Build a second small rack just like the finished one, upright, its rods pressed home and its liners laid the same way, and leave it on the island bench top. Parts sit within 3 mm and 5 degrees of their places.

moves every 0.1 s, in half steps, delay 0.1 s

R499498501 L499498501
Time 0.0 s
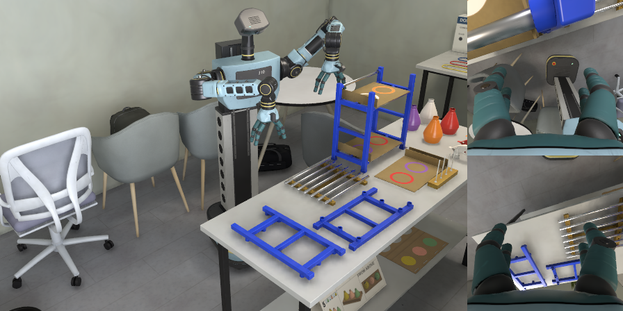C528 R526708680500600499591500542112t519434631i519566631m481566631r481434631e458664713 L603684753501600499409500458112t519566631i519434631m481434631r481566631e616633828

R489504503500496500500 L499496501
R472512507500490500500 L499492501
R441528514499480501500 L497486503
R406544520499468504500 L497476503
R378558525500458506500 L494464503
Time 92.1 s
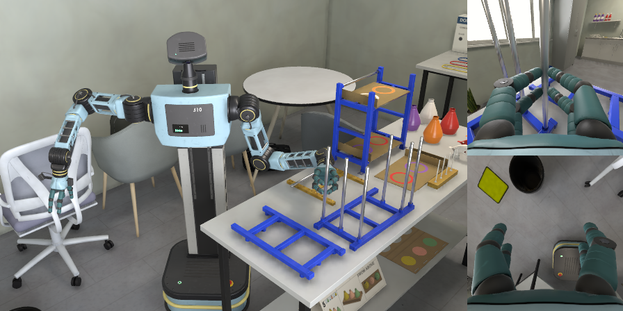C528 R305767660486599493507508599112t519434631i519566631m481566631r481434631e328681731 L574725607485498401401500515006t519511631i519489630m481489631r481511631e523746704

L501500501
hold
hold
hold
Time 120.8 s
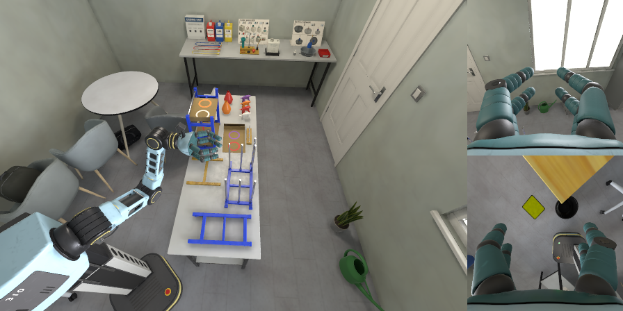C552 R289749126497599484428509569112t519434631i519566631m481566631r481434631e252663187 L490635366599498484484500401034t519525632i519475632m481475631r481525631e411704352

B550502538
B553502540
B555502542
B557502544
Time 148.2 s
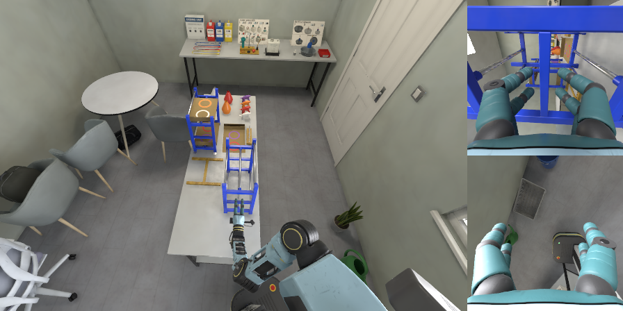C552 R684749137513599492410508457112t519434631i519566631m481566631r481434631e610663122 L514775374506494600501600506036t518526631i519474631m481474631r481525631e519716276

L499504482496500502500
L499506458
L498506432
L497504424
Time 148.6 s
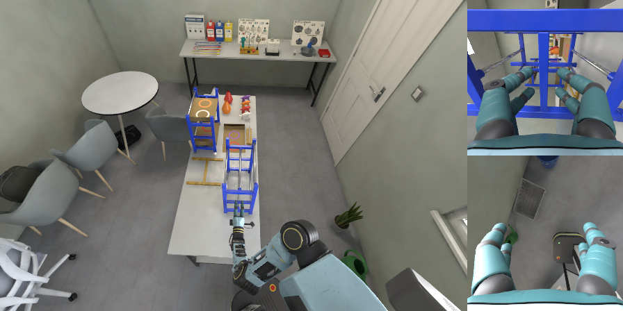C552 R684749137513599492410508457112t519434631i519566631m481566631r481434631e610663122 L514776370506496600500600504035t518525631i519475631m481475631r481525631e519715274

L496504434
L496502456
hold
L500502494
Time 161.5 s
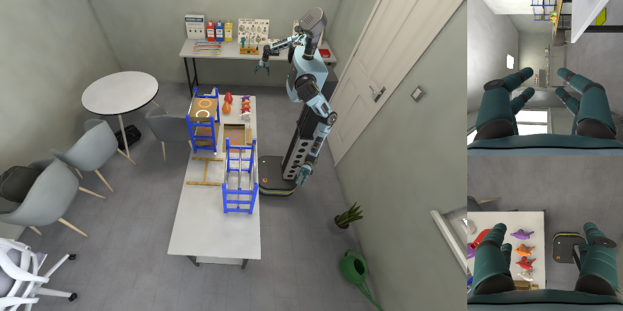C552 R570749691492599514600508495112t519434631i519566631m481566631r481434631e642663669 L614777414447496415498600497035t518525631i519475631m481475631r481525631e654712494

B507483506
B505486505
B504490504
B503493502
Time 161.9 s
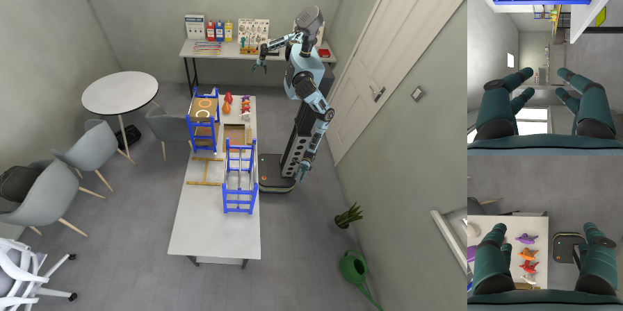C552 R566749696492599513600508497112t519434631i519566631m481566631r481434631e639663674 L614777420449496414498600497035t518525631i519475631m481475631r481525631e653712500

B501496501
hold
hold
hold
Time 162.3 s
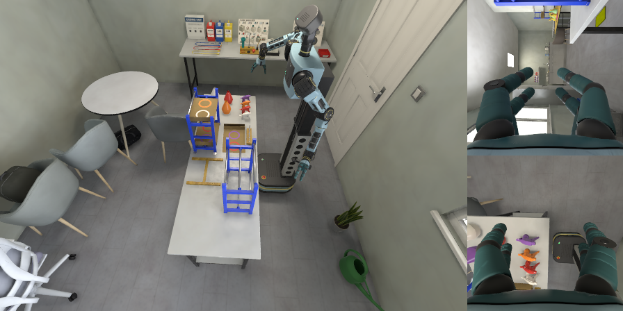C552 R565749697492599514600508497112t519434631i519566631m481566631r481434631e638663676 L614777421449496414498600497035t518525631i519475631m481475631r481525631e652712502

hold
hold
L480504507504506498500t500496500i500505500m500505500r500495500
L459508517510514496500
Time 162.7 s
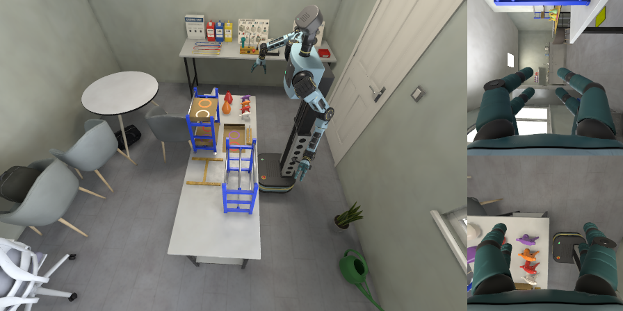C552 R565749697492599513600508497112t519434631i519566631m481566631r481434631e638663676 L614777421449496414498600497035t518525631i519475631m481475631r481525631e652712502

L421516535520526493500t500496500i500505500r500495500
L390522550528536491500t500496500i500504500m500504500r500496500
L366528561534544489500i500505499m500505499r500495499
L354530567538548489500t500492498i500513496m500513496r500487496
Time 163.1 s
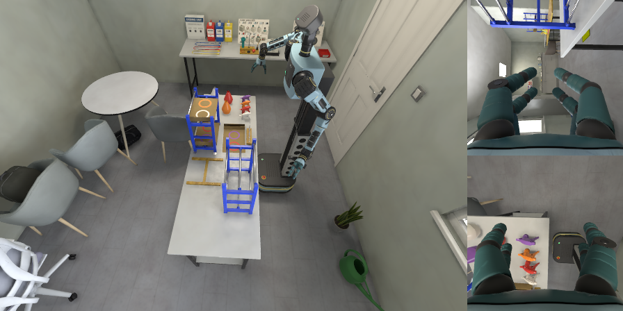C552 R565749697492599513600508497112t519434631i519566631m481566631r481434631e638663676 L598780428435509424503599510022t518519631i519481631m481481631r481519631e655709502

L350530569540550489500t500498499i500504499m500504499r500496499
L350530571540550487500t500494498i500510497m500509497r500490497
L352524573538552487500t500503501i500494502m500495502r500506502
L357514577533552485500r500506502
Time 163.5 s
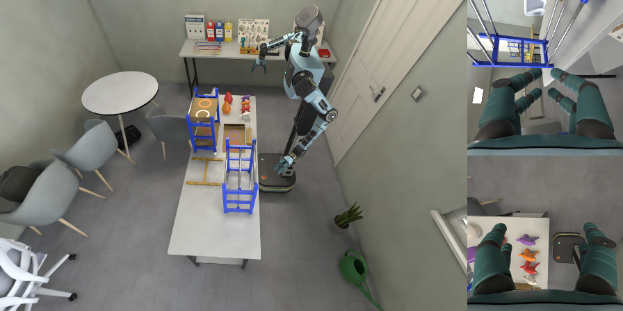C552 R565749697492599513600508497112t519434631i519566631m481566631r481434631e638663676 L577785439421525444513596526009t518515629i519489629m481489629r481511629e655709497

L363494587527554483500
L371474598521556481500t500501501
L380458606515558481500
L384450608513558482500
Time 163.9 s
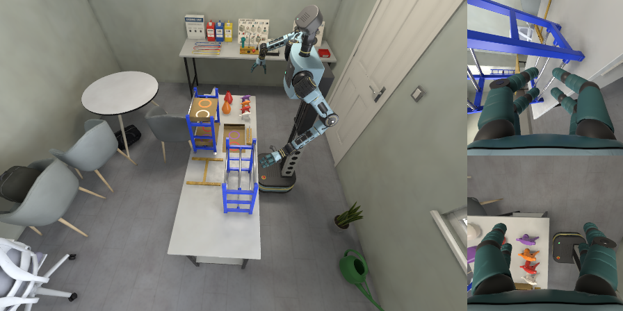C552 R565749697492599514600508497112t519434631i519566631m481566631r481434631e638663676 L555784453412539473530589533020t518518631i519482631m481483631r481518631e654709487

L386446608511558482500
L386444608511558482500
L384442608511558482500
L382442610511558484500
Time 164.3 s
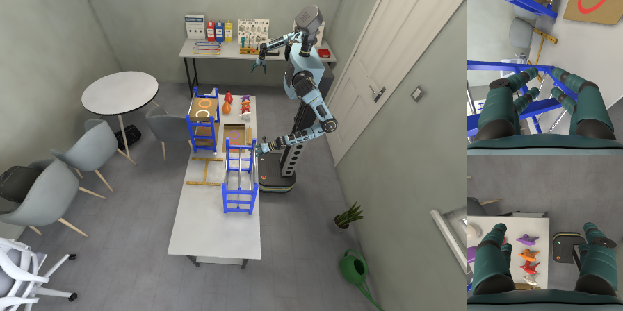C552 R565749697492599513600508497112t519434631i519566631m481566631r481434631e638663676 L534775474414550507550583525020t518518631i519482631m481483631r481518631e647710470

L384444610509558482500e374506378
L394448608505560482500e352498383
L415458603497562482500
L437470598487564482500
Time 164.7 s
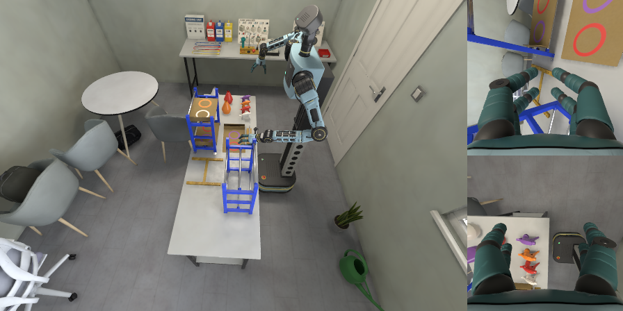C552 R565749697492599514600508497112t519434631i519566631m481566631r481434631e638663676 L518767491423556532562578513020t518518631i519482631m481483631r481518631e633711457

L459482593477566483500
L473488591471566485500
L481492591469568485500
L483492593469568485500
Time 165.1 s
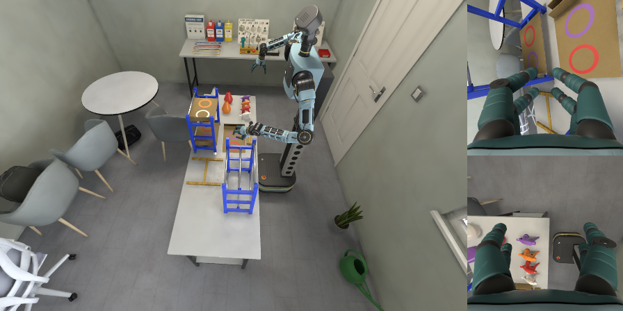C552 R565749697492599514600508497112t519434631i519566631m481566631r481434631e638663676 L511765509446568549567570476020t518518631i519482631m481483631r481518631e606709446

L481492593469568485500
L481494597468568487500
L485506599464566489500
L492520604460562491500
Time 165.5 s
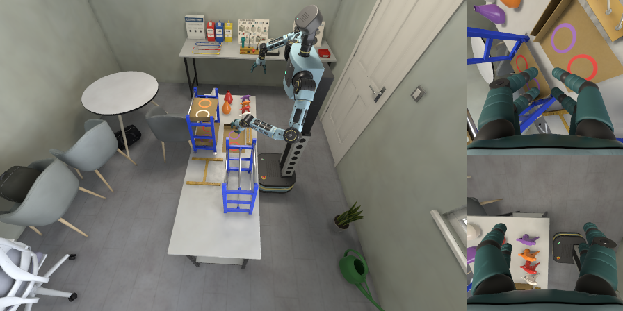C552 R565749697492599514600508497112t519434631i519566631m481566631r481434631e638663676 L508765525470581551556558441020t518518631i519482631m481483631r481518631e587712453

L502542608454556496500
L512562612448550502500
L518576615444546504500
L520582617442546508500
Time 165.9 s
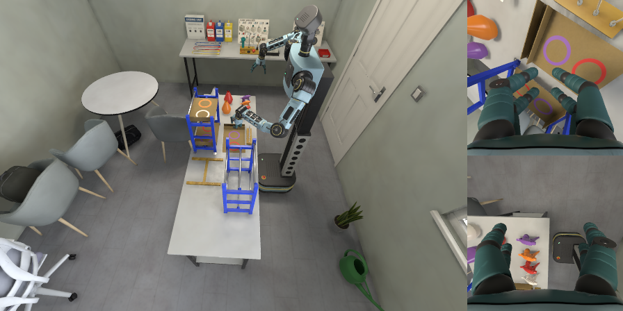C552 R565749697492599514600508497112t519434631i519566631m481566631r481434631e638663676 L509775543484593534535537414020t518518631i519482631m481483631r481518631e573717470

L520582619442546508500
L520578613444544508500
L517564593454536508500
L514546570466528507500
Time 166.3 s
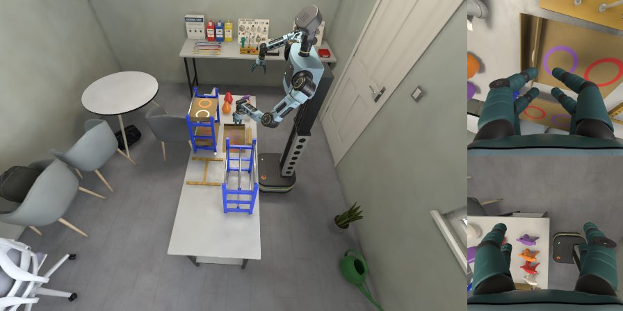C552 R565749697492599514600508497112t519434631i519566631m481566631r481434631e638663676 L512787559487599511514512402020t518518631i519482631m481483631r481518631e565717489

L511526540480516505500
hold
hold
hold
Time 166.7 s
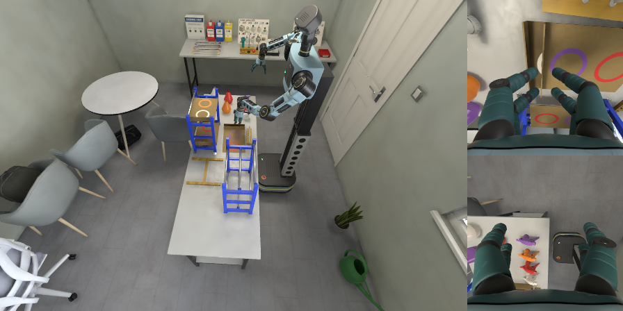C552 R565749697492599514600508497112t519434631i519566631m481566631r481434631e638663676 L513792566485599500504501400020t518518631i519482631m481483631r481518631e563716504

hold
hold
hold
hold
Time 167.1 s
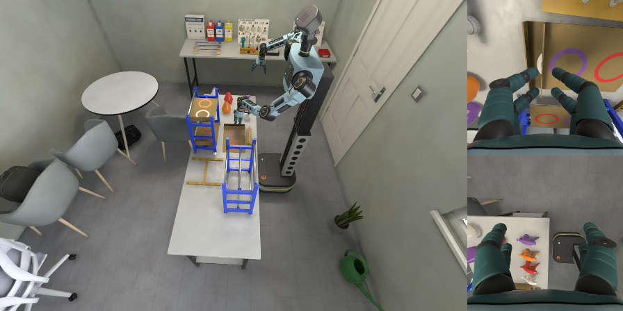C552 R565749697492599513600508497112t519434631i519566631m481566631r481434631e638663676 L513792566485599500504501400020t518518631i519482631m481483631r481518631e563716504

L506496498
hold
hold
hold
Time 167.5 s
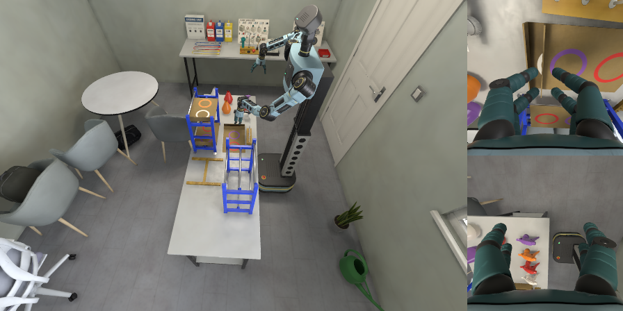C552 R565749697492599513600508497112t519434631i519566631m481566631r481434631e638663676 L514792566485599500504501400020t518518631i519482631m481483631r481518631e563716504

hold
L512508500500502500500t500498499i500503499m500503499r500497499
L524520501500504500500t500492497i500512496m500512496r500488496
L542540503500506500500t500497499i500504499m500504499r500496499
L556554504498508502500t500492497i500513495m500512495r500487495
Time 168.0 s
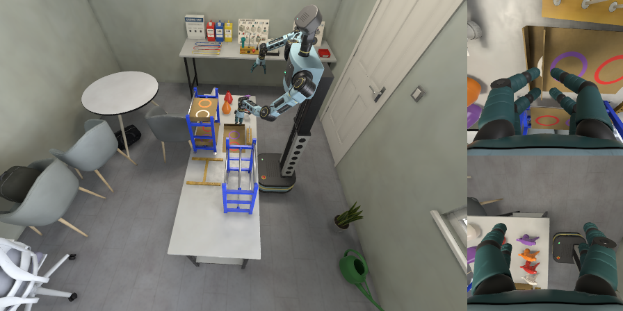C552 R565749697492599513600508497112t519434631i519566631m481566631r481434631e638663676 L516794567485599500503501400010t518513629i519487629m481488629r481512629e564716504

L556562504500508502500t500501501i500500501m500500501r500500501
L544560502500506502500t500495498i500509497m500509497r500491497
L528554501500504500500t500502502i500497502m500497502r500502502
L514546500t500496499i500505498m500505498r500494498
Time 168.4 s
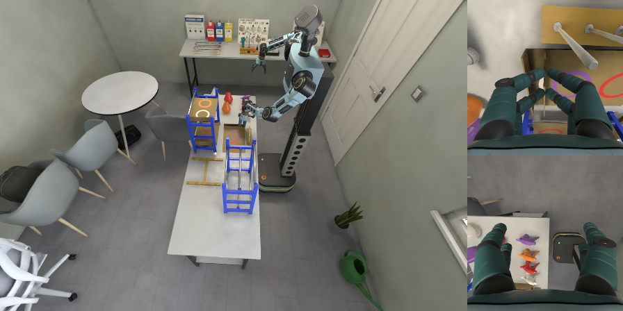C552 R565749697492599514600508497112t519434631i519566631m481566631r481434631e638663676 L524803567484599500499500400000t518510629i519493628m481493628r481507628e568719505

L508534498t500504502i500492503m500493503r500507503
L504522498i500492504
Lt500504502i500491504m500492503r500509504
Li500496501m500496501r500504501
